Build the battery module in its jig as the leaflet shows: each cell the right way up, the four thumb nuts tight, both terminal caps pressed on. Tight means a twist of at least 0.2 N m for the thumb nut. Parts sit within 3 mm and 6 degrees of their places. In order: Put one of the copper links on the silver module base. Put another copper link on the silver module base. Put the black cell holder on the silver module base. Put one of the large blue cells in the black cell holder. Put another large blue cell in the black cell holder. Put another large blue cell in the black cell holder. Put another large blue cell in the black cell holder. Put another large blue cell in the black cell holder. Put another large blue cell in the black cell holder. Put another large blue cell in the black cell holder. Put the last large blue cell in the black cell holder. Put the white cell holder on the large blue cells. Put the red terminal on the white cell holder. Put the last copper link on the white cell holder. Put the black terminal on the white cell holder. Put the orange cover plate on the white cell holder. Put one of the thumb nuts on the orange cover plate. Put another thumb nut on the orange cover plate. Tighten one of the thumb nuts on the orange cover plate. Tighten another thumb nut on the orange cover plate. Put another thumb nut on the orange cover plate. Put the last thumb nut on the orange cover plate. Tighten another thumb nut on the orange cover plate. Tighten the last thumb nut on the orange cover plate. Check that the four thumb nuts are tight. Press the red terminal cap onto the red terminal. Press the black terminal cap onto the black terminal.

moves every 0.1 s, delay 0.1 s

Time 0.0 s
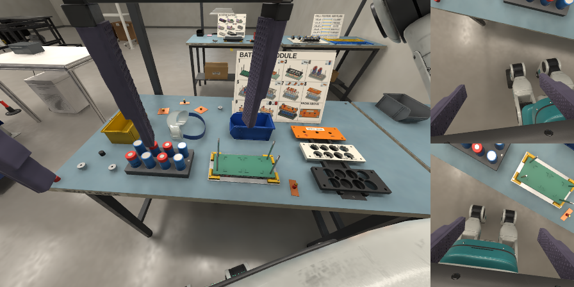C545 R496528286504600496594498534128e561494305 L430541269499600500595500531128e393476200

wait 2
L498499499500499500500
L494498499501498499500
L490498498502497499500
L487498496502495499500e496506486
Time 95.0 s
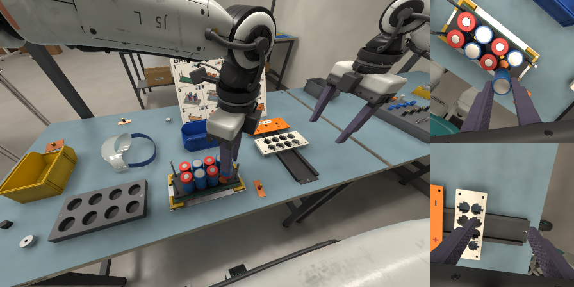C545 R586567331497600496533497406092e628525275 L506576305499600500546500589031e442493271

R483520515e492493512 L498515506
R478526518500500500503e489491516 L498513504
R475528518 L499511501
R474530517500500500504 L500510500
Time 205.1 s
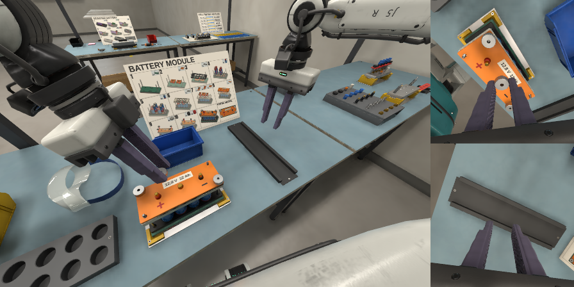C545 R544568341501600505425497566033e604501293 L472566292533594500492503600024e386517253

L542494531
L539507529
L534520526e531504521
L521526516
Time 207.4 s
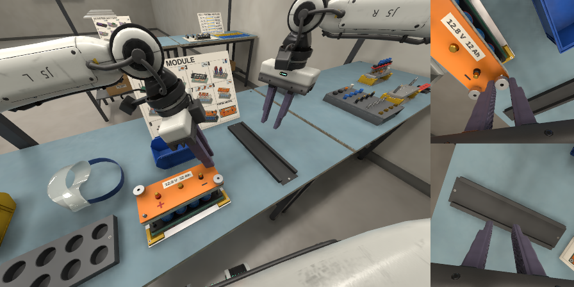C545 R544568341501600505425497566033e604501293 L494577307534594502491501600024e407519271

R490501495500480500500
R486499490500468500500e495498503
R483498487500458500500e494498504
R480499486500453500500e493499505
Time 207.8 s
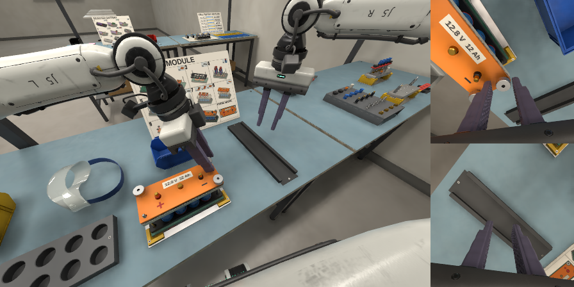C545 R540568338499600505409497541033e602501294 L494579306534594501492502600036e407520271

R479500486500453500500
R478500486500453500500
R478500487500452500504 L500498500
R480500486500452500500e490501507 L501488500
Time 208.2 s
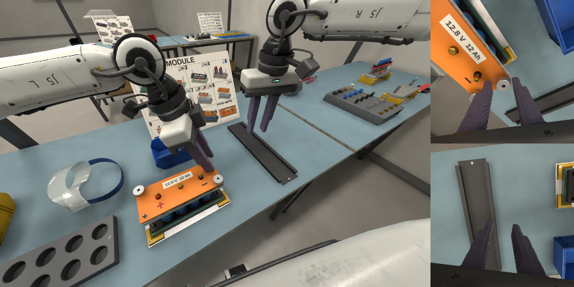C545 R530568330496600504407498462033e599501297 L494579306534594501492502600036e407520271

R481499486500453500500e490499506 L499477498
R480500486499453500500e489501507 L487473491500500501500
R479500486499453500500e487502508 L471476483500499502500
R478499486500453501500e487502507 L459487474500500503500
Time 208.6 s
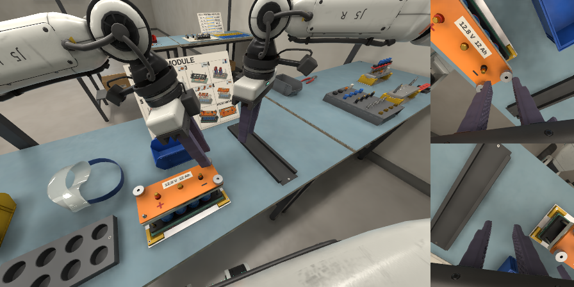C545 R523568325495600500448498414037e593501300 L492571305533594501492501600036e405516269

R479499485500452501500e487502507 L453498469499500504504
R480499485500452500500e486503508 L453504470499500504500
R481499486500453500503e485503508 L454506472499500504500
R481498486499453500500e484502507 L454509471499501504497
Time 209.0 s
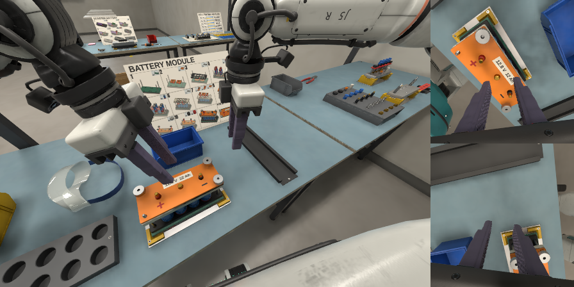C545 R513567318496600497528498404037e587502304 L470569291528596502491501600040e390515257

R480498486499453500500e483503507 L453511470499501504500
R479499485500453500496e483503507 L452510469499500503500
R479501485500453500500e482503507 L452508468499500503500
R480502486500453500500 L453507467499500504500
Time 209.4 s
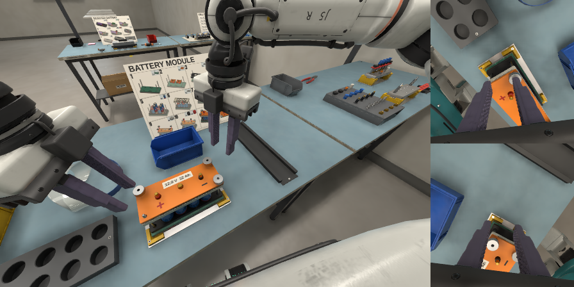C545 R505567312500600495585497447040e580503307 L449572278524597502491500600037e376519239

R481504488500455500507 L453507467498500504500
R485507490500465500500 L453507468498500504500
R490509494500477500500 L454507468499501504505
R495506497499488500500 L454507468499501504500
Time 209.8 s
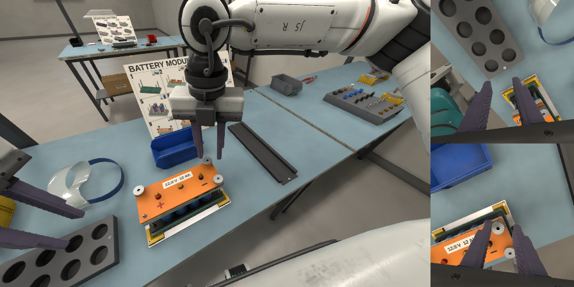C545 R497569308503600496600497503037e572506310 L428575264519598501491501600037e367525214

L453507469499500505500
L453507470499500505500
L453507471499500504500
L454508471499500504500
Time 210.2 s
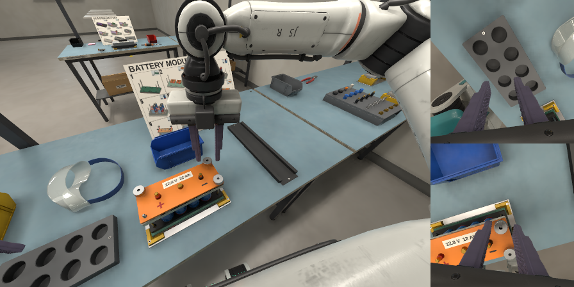C545 R496570307503600495599497510037e570508311 L410577252514599501491500600042e368531189

Re501500500 L454509471499500504500e516513457
L455508469499500504500
L455506468499500504503e521505462
L454505467499500504500e524494460
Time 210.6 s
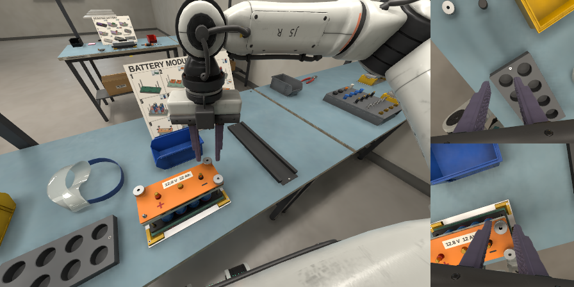C545 R496570307503600495599497510037e571508311 L388581237509600501491500600042e376537168

Re501500500 L454506466499500504500e526485464
L454509468499500505500e526479468
L455513470499500505496e523477476
L459520472499500504500e519483482
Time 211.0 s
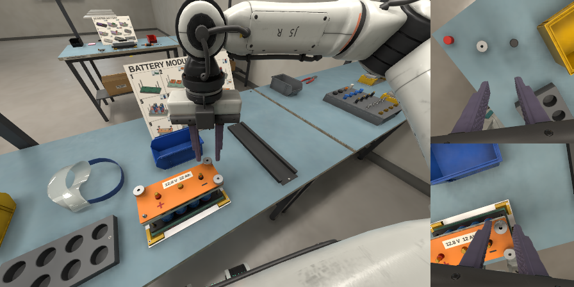C545 R496570307503600495599497510037e570508311 L368584223503600500491501600045e387532152

L466526475500500504500e515494487
L477527484500500503506
L488524493
L495514499
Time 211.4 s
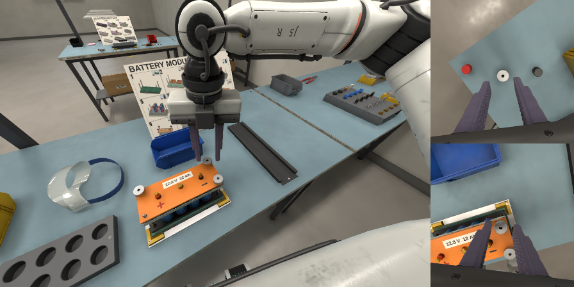C545 R496570307503600495599497510037e570508311 L356595214500600499491501600041e393528146

L499505500
L500501500
hold
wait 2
L499506502
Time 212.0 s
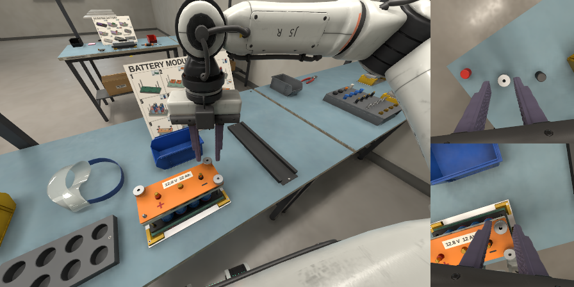C545 R496570307503600495599497510037e570508311 L355597214499600499491501600041e393528146

L498512504
L498515503
L500514501
L501510500
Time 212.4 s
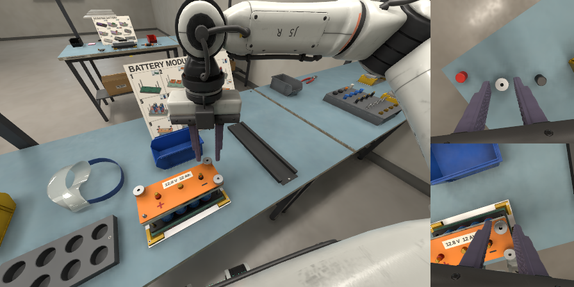C545 R496570307503600495599497510037e570508311 L355601215499600499491501600041e392528147

L500505500500501500474
L500502500
hold
hold
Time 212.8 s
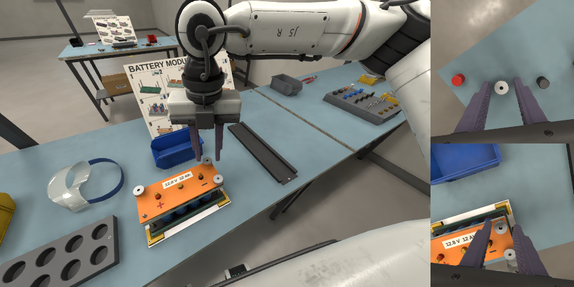C545 R496570307503600495599497510037e570508311 L355604215500600499492501600037e392527147

hold
hold
L500498500
L501490500500499500500
L503480501500497500500e501502499
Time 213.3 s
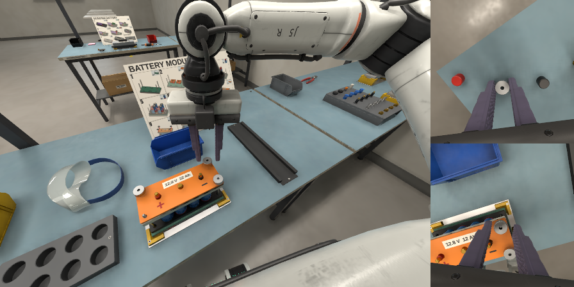C545 R496570307503600495599497510037e570508311 L355604215500600499492501600024e392527147

L512468507500491500500e500503499
L523462513500483500500
L533467517500475500500
L539476520500470499500
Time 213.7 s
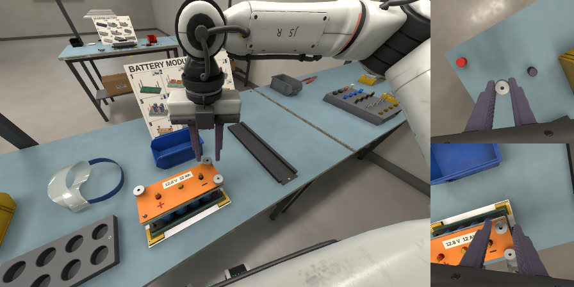C545 R496570307503600495599497510037e570508311 L360591217499600499478500597024e392528147

L543485524500467499500
L545491527500465499500e481500519
L546493527500465499500e477502525
L546494526501465499500e476501532
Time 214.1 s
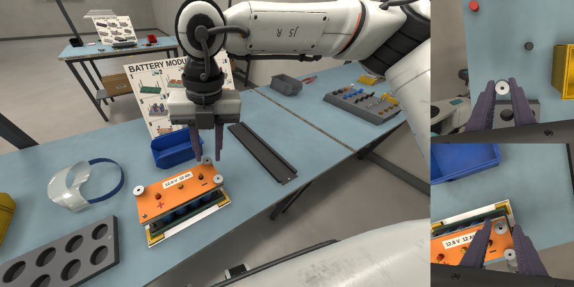C545 R496570307503600495599497510037e570508311 L376584224499600499439500579024e386526153

L546493525501465499500e474503539
L545492524501465499500
R500500500 L543491524500465499500
L542490525500466499500
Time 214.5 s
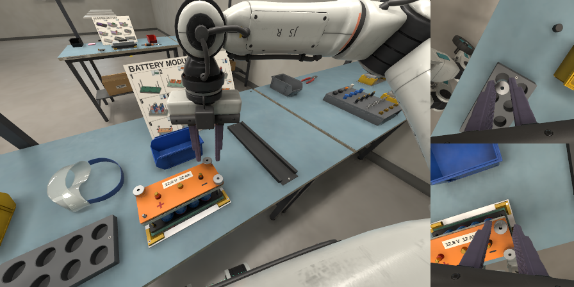C545 R496570307503600495599497510037e570508311 L400580235499600499405499531024e374528171

L542491525500466499500
Re500499500 L542492524500466499500e492507578
Re499499500 L542491524500466499500e501495574
L544491522501465499500e509486568
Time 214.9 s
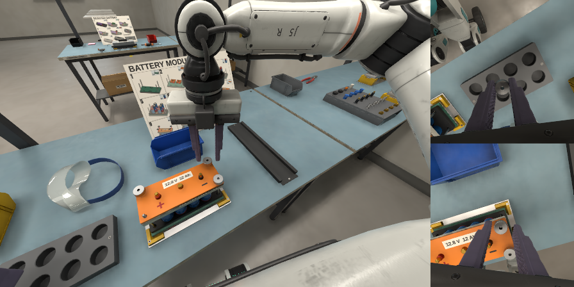C545 R496570307503600495599497510037e570508311 L420576245500600499402500480024e366534205

L545493523501464499500e515475560
L544493525500464499500e520472555
L543494526500464499500e526477553
L544495526501464499500e530480549
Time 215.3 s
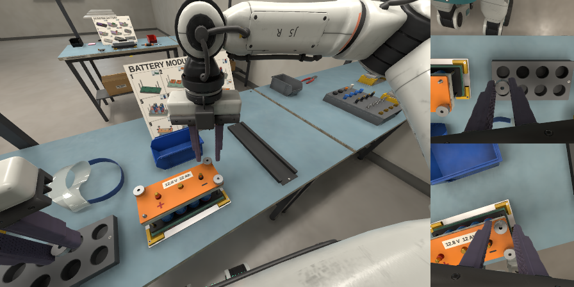C545 R496570307503600495599497510037e570508311 L441573256500600499426499433024e373524234

L545496525501465499500e533476542
L545497524501466499500e534469533
L533504517501475499500e525479521
L517510509501486499500
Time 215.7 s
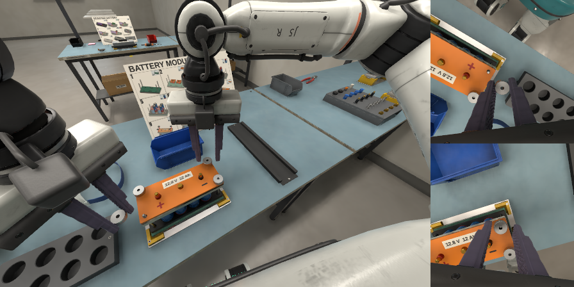C545 R496570307503600495599497510037e570507311 L462571268500600499470499405024e387513253

L506509504
hold
hold
hold
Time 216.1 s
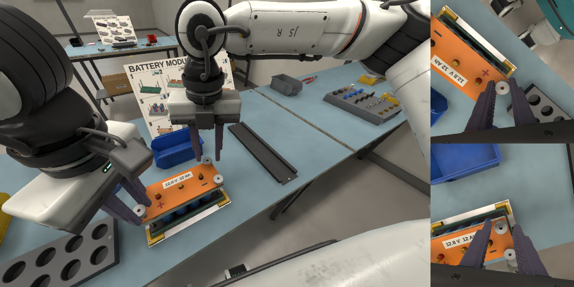C545 R496570307503600495599497510037e570508311 L467574271500600500482500402024e391512257

L501505500500499499500
R500501500 L502510500
R499505499 L501509500500499500500
R498509499501500501500 L500506500
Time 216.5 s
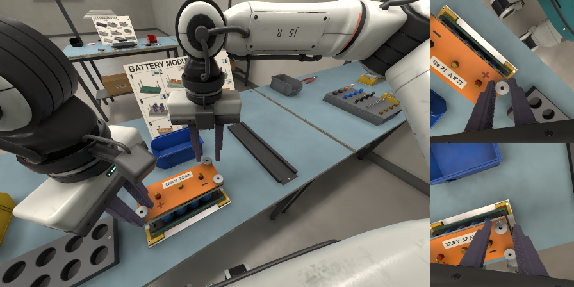C545 R496570307503600495599497510037e570508311 L468577271501600500483501401024e390513257

R498509499 L500506500
R500507500500500500475 L501508500
hold
hold
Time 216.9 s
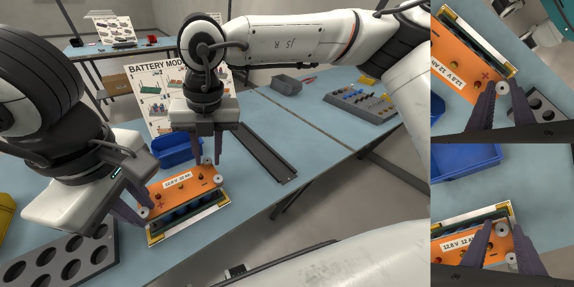C545 R496574307503600496599498510037e570509312 L468578271501600501484501401024e391513257

hold
R500500500
hold
R500500500500504500500 L501502501500504500500
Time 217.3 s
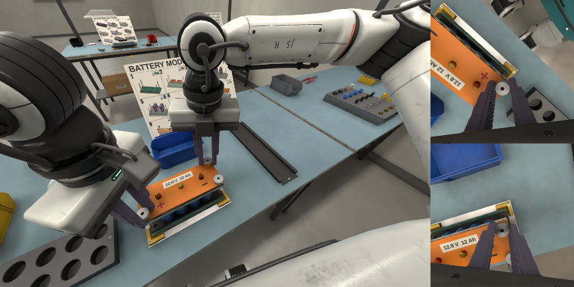C545 R496574307503600496599498510023e570509311 L468578271501600500484500401024e391514257

R500500500500524500500e500493498 L502502501500524499500
R500500500500546500500 L502502501500545499500
R500500500500556500500 L502502502500554499500
R500500500500558501500e500486494 L502502502500555499500
